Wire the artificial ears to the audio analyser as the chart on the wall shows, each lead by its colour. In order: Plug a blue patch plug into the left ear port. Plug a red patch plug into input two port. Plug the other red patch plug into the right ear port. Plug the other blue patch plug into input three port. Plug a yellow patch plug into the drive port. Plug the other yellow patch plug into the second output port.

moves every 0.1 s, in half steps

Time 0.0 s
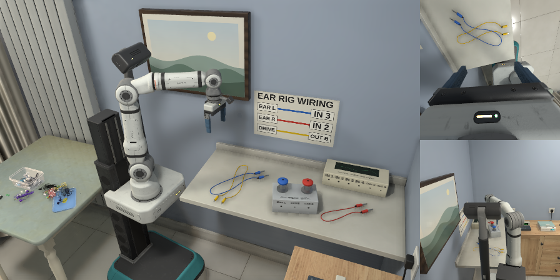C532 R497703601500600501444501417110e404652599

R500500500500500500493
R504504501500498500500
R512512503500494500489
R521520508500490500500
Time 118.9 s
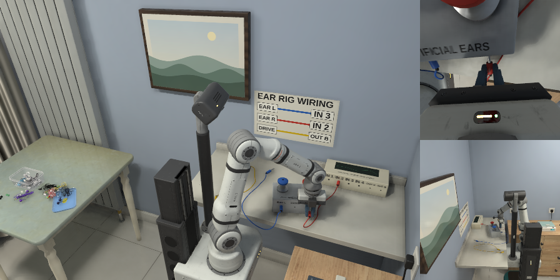C532 R593782532500600501599501485013e521670507

R502502507
hold
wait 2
R501502504
R500500506
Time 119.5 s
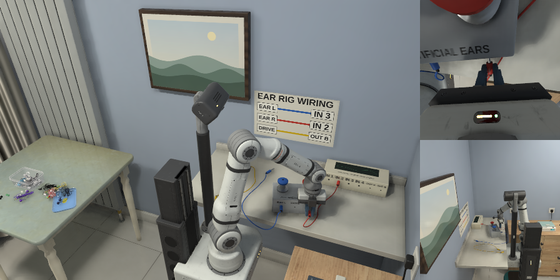C532 R593782533499600501599501485013e521671507

R502500509
R502502509
R501502511
R503502513
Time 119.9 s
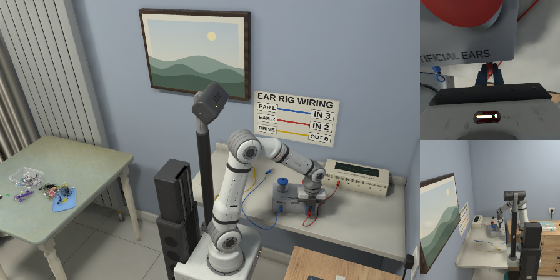C532 R593782535500600500599501485013e521671508

R501500513
R501502511
R501502513
R502502515
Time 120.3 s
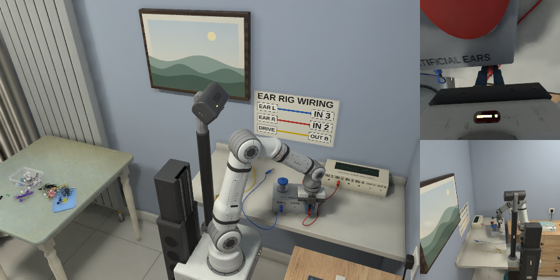C532 R594782536500600500599500484013e522671508

R502502517
R502502517
R501502513
R501502511
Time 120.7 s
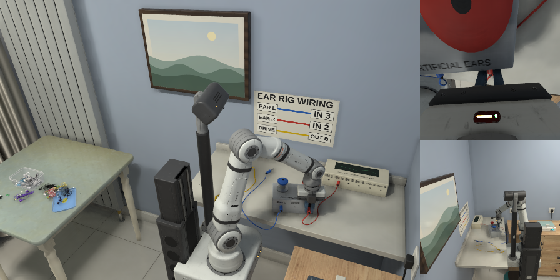C532 R594782538500600500599500485013e522671509

R501502511
R501502511
R501502511
R501502511
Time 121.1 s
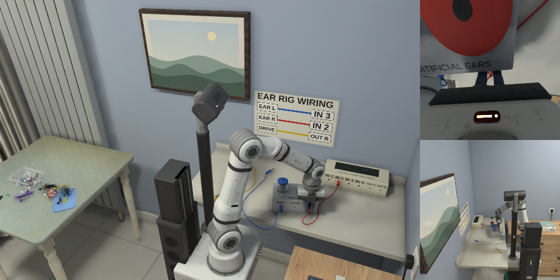C532 R594782538499600500599501485013e523671509

R501502513
R502502515
hold
hold
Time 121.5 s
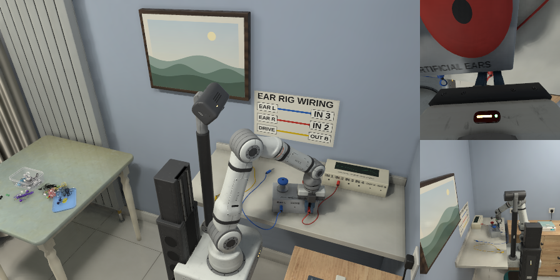C532 R594782539499600499599501485013e523671509

R501504511
R502504507
R501502504
R499502502
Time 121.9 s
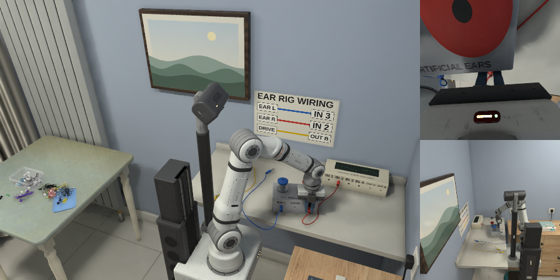C532 R594782539499600499599501485013e523671509

R500502500
R501502498
hold
R501502498500500500500
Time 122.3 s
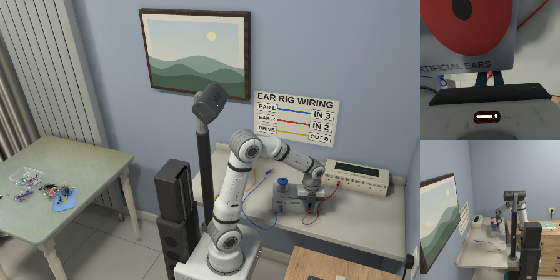C532 R594782539499600500599501485013e523671509

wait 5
R499502496
hold
hold
hold
hold
R501502498498500499517
hold
R500502500
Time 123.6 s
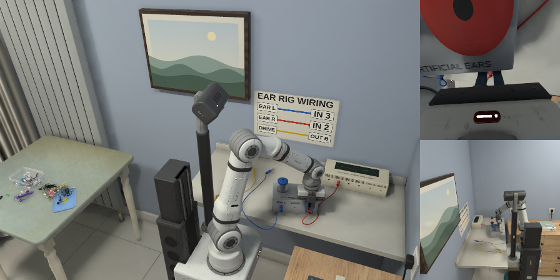C532 R594782538500600500599500485016e523671509

hold
hold
hold
hold
R499490496
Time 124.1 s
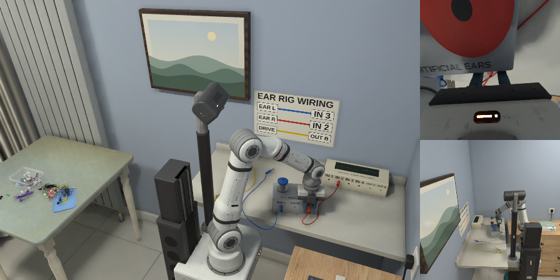C532 R594782539500600500599500485030e523671509

R500482494
R498470491
R499462489499500502504
R498448491
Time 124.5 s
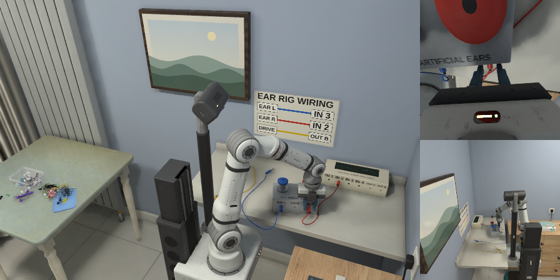C532 R594778537500600500599500485030e519670507

R497436495502502501500
R491426502500506500500
R489422510500508500504
R482422522499510502504
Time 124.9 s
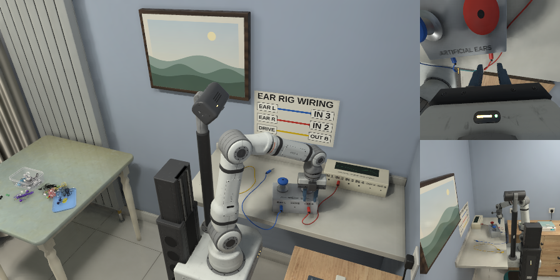C532 R592762537499600500598501482034e512669505

R475426531499512502500
R466436543500512500500
R461450554500514500500
R460472566500516500500
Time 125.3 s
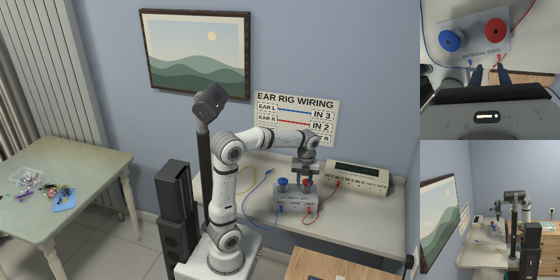C532 R587750544499600500597501474034e506668503

R464492573499518502503
R467502578501516502500
R470502581502516501495
R471500586502514501500
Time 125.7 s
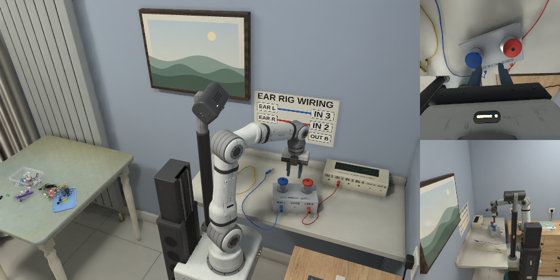C532 R579748561499600500592501461034e507668505

R475502588500514500500
R475504587500514500500
R476504585502514501500
R476502583502514501500
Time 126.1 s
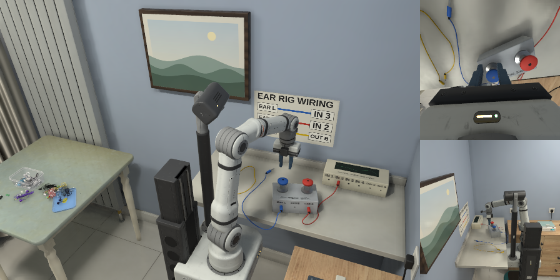C532 R573748579499600500588500452032e511670512

R479504581502514501500
R479510581502518501504
R479516579502520501500
R479524579500522500500
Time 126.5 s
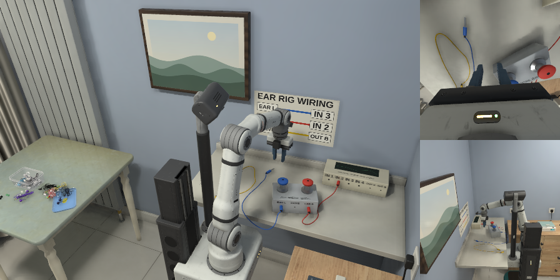C532 R569750596499600500581501442032e515672522

R482532578500520500500
R482540576502520501504
R483546572502522501505
R485554564502524501504
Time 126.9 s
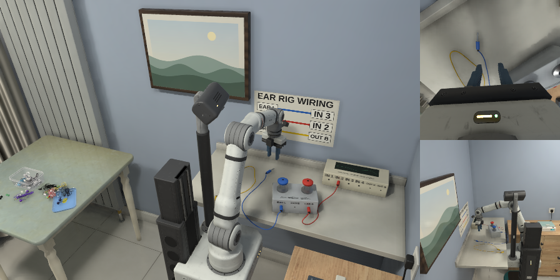C532 R565758611499600500571501430037e519676533

R487562557500522500497
R490564539500516500500
R491562525500508500500
R493554513502504501500
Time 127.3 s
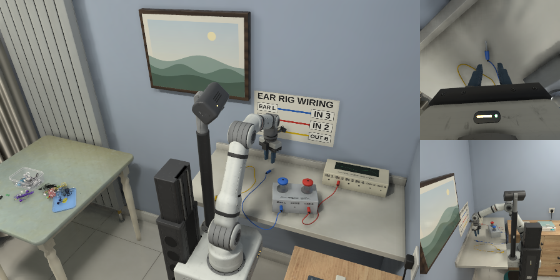C532 R563771620499600500562500422034e522680542

R494544507
R497532503
R498524501
hold
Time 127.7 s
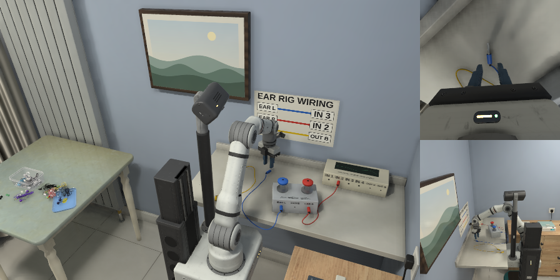C532 R562778621499600500562501421034e523682545

hold
hold
hold
R502504501
R502508501
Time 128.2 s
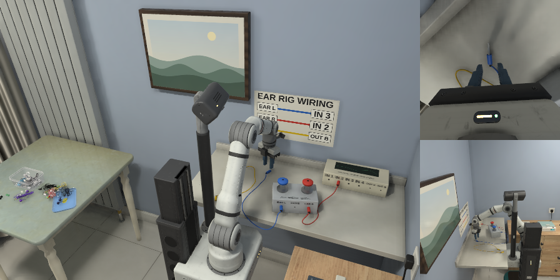C532 R562779621499600501562501421034e523682545

R500514500
R500518500
R499522502
R499526502
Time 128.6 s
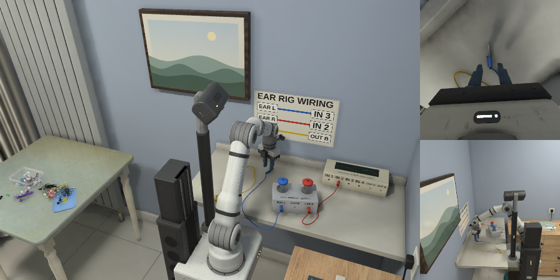C532 R562782622499600501562501421034e524683547

R500528500
R500528500
R500524500
R500518500
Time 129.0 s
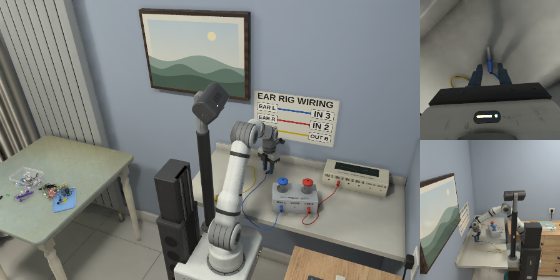C532 R562788622499600501562501421034e525684549

R500514500
R502510501
R500506500
hold
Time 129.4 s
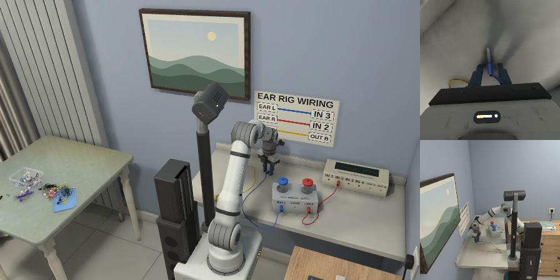C532 R562790622499600501562501421034e525685549

hold
R500502500500500500466
hold
hold
R498502501500500500500
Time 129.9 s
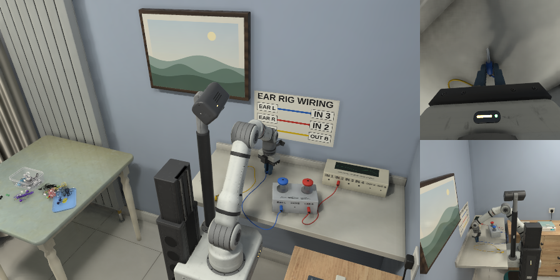C532 R562790622499600500562501421014e525685549

hold
hold
R500502500
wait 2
R500494500
R502486499500498500500
R503474497500496500500
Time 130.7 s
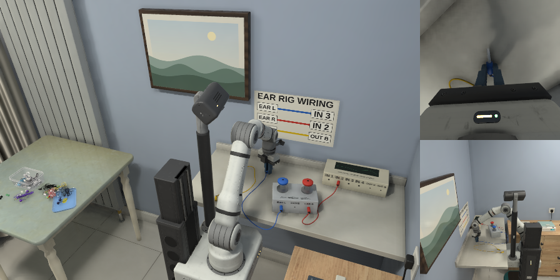C532 R562789622499600500562501422013e525685549

R507468496500496500500
R518466488500492500500
R530470479500488500500
R542476467500488500500
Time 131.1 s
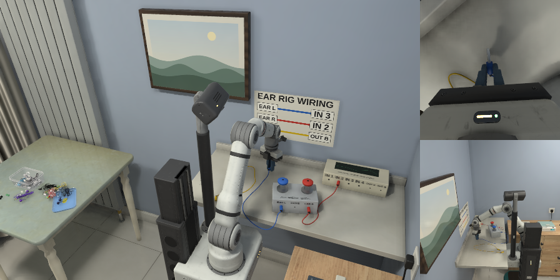C532 R566783619499600501567501426013e525683546

R549484461498488499500
R552488458498488499500
R553490456500488500500
R553492454500490500500
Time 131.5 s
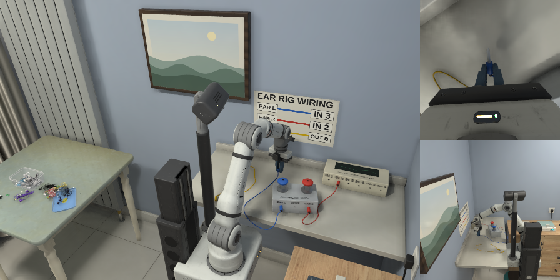C532 R575780612499600500572501431013e528682541

R555494455500490500500
R555496455500490500500
R555496456500490500500
R553494454499490498500
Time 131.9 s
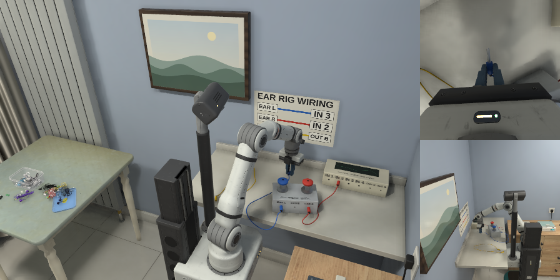C532 R586779603499600500577501436013e532681537

R555492455499488498500
R555490455500490500500
R557492457500490500500
R557494457500490500500
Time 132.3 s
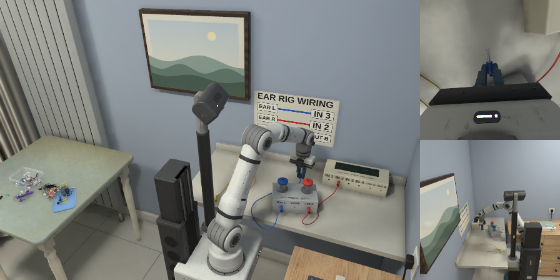C532 R599777593499600500582501443013e536682534

R555492456498490499500
R555492455500490500500
R555494456501490498500
R549494461500492500500
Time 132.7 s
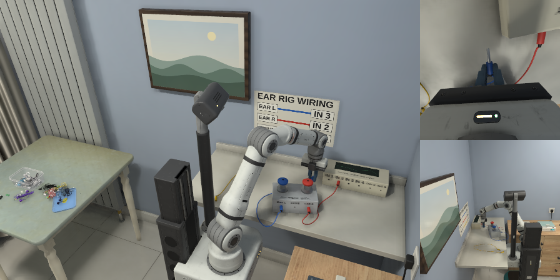C532 R611776584499600500586501449013e541683531

R544494468498492499500
R536496474498494499500
R529498477501494498500
R522498481
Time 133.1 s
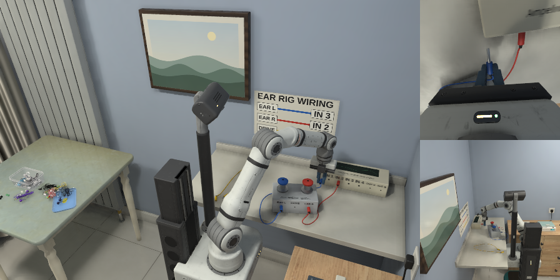C532 R618775578499600500588501453013e545684530

R516498488500498500500
R508498494
hold
hold
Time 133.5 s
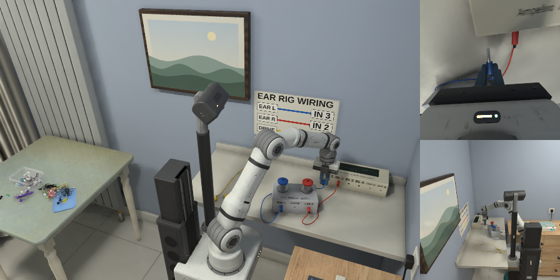C532 R620775576499600500589501454013e546685529

hold
R500500500500498500500
hold
hold
R510500494
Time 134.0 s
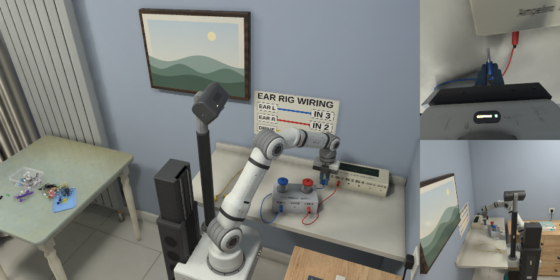C532 R620775576499600500589501455013e546685529

R521500489
R536500482
R543500478500498500500
R546502473
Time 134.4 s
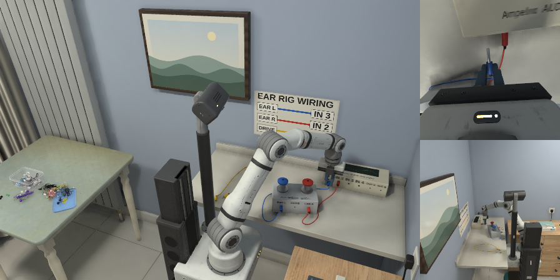C532 R626775574499600500589501455013e550687529

R547504471501498498500
R546502473501498498500
R546500475
R540500480498498499500
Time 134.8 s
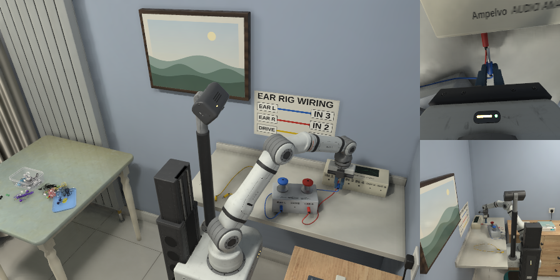C532 R635775568499600500590501456013e556690527

R529500485
R517498492
R507498496501498498500
hold
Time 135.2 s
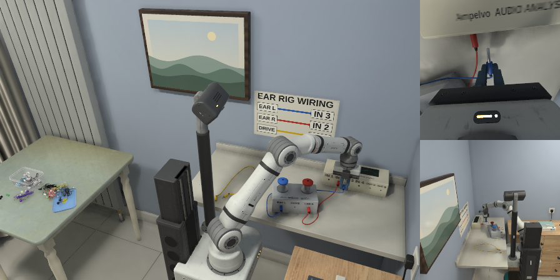C532 R641775565500600500590500457013e559692527

hold
hold
R501502498
R502502499
R507504498
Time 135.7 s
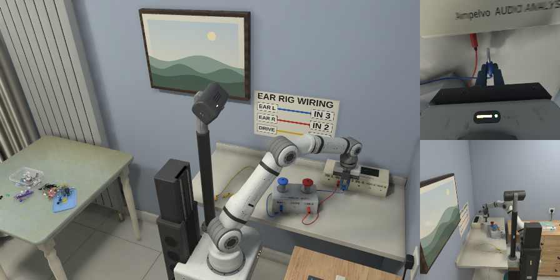C532 R641776565500600500591500458013e559692527

R509506498
R511508497
R511506499
R511506499
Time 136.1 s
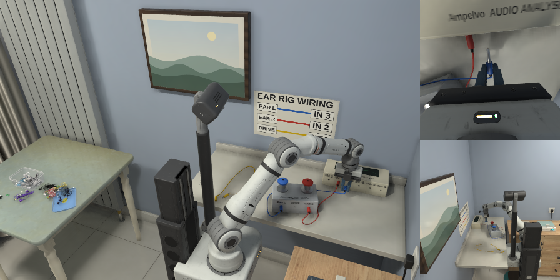C532 R642777565500600500590500457013e561694527

R510506501
R510508503
R510508503
R507506504
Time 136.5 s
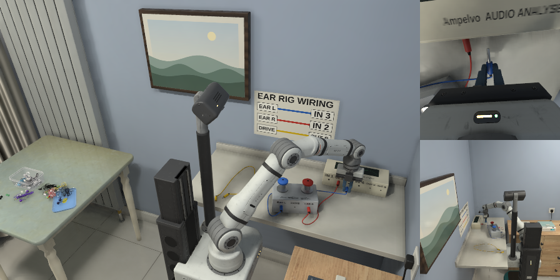C532 R644779565500600500590500457013e562695528

R507506504
R507506506
R509508506
R507508506
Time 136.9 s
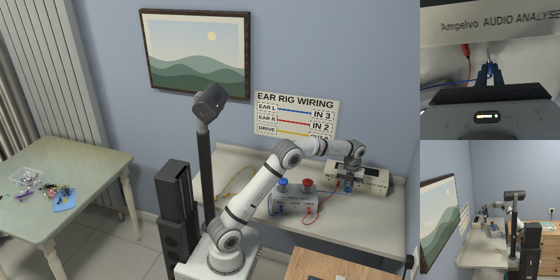C532 R646780566500600500590500457013e564697529

R504508507
R504506509
R504506509
R503506505
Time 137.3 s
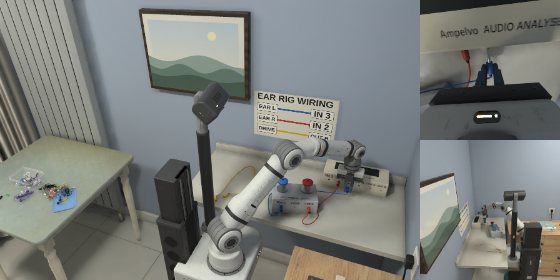C532 R646781568500600500591500458013e565698530

R501504502
hold
hold
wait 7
R505498497
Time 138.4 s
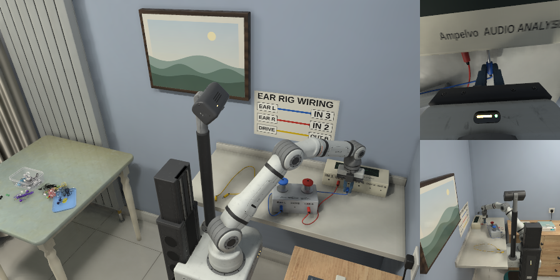C532 R647782568500600500591500458013e565699530

R507498496
R510500494
R509502496
R509500496
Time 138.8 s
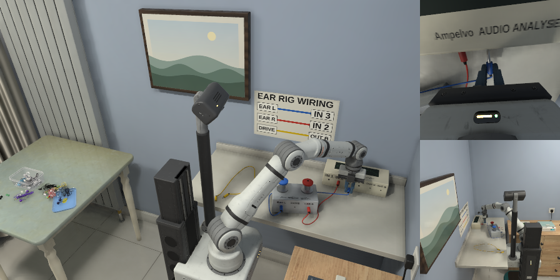C532 R648782568500600500590500457013e566700530

R509500496
R510498494
R512500495
R500500500
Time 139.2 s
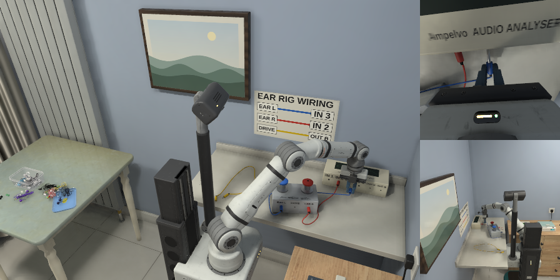C532 R650782567500600500590500457013e567701530

R495500503
hold
hold
hold
hold
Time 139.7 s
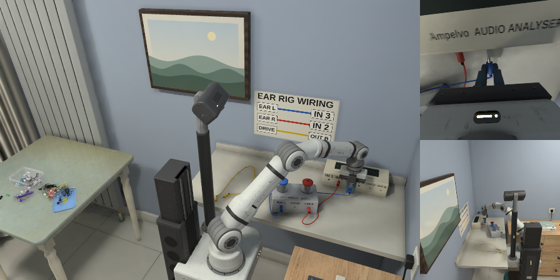C532 R649782567500600500591500458013e567700530

R495492497
R489486493
R484476490
R480470489499500502500
